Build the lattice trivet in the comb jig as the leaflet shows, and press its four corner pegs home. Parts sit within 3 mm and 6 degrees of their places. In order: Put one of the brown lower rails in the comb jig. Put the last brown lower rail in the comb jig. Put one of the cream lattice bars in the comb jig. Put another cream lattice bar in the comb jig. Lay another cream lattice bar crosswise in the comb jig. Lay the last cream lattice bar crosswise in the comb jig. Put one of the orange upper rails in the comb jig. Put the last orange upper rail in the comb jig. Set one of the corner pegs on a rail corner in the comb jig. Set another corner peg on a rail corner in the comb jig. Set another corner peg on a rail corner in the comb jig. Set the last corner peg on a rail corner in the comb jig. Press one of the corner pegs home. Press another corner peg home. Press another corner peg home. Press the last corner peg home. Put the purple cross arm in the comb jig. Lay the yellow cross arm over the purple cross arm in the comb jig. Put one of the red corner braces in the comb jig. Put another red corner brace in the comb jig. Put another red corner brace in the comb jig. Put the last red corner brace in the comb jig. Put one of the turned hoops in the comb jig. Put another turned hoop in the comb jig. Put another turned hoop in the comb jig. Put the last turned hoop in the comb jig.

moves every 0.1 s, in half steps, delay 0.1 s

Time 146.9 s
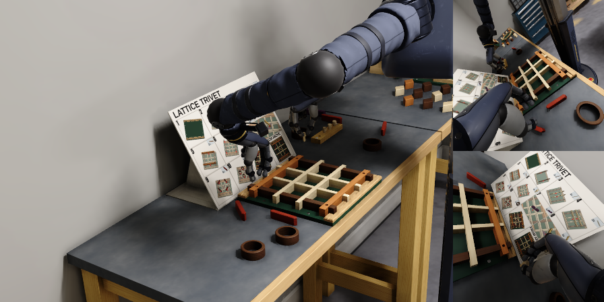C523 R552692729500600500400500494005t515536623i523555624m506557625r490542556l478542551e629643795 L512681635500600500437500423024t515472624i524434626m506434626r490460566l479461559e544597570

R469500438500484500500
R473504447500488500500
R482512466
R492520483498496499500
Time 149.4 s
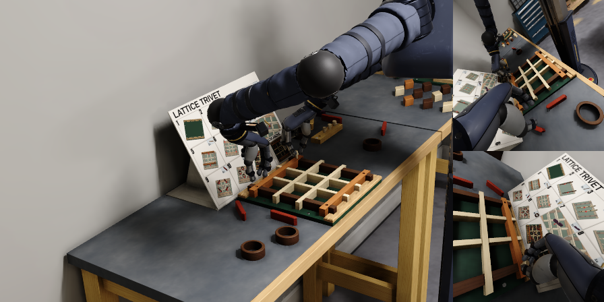C523 R545701715500600500402499482004t515537623i523555624m506557625r490542556l478542551e619651784 L512681635500600500437500423024t515472624i524434626m506434626r490460566l479461559e544597570

hold
Ri499493497
Rt500517493i499494497
R500506500t500516494m500489495
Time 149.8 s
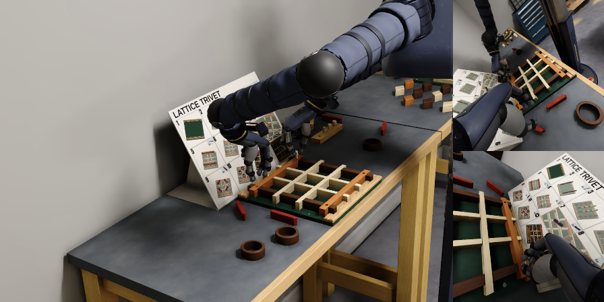C523 R545701715500600500402500482003t515537623i523555624m505557625r490542556l478542551e619651783 L512681635500600500437500423024t515472624i524434626m506434626r490460566l479461559e544597570

R500508500t500515494i499496498
R502510501
R502512501e498498501
R500510500t500516494i498494498m500488494
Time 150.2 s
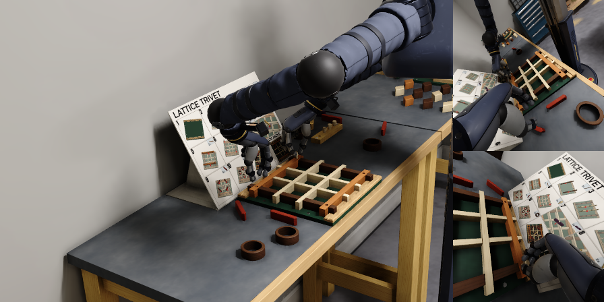C523 R545702715500600500402499482003t515538623i524555624m505557625r490542556l478542551e620651783 L512681635500600500437500423024t515472624i524434626m506434626r490460566l479461559e544597570

R499508502
R499508502
R499510502
R499512502
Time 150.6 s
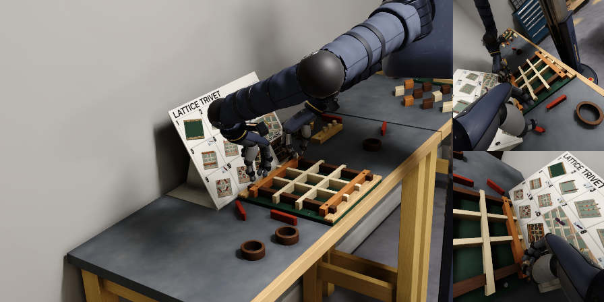C523 R545703715499600499402499482003t515537623i523555624m505557625r490542556l478542551e619651784 L512681635500600500437500423024t515472624i524434626m506434626r490460566l479461559e544597570

hold
hold
R499510502
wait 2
R499506502t500509497i499497499m500494497
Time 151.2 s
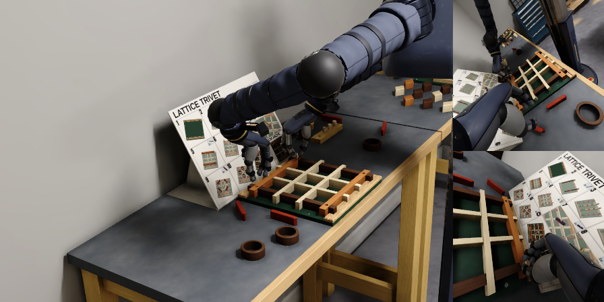C523 R545703714499600499402499482003t515537623i523555624m505556624r490542556l478542551e619651783 L512681635500600500437500423024t515472624i524434626m506434626r490460566l479461559e544597570

R499502502t500501500i500499500m500499500
Rt500499500i500502500m500501500
R499500502t500498500i500503500m500503500
R499494502t500497500i500504500m500504500
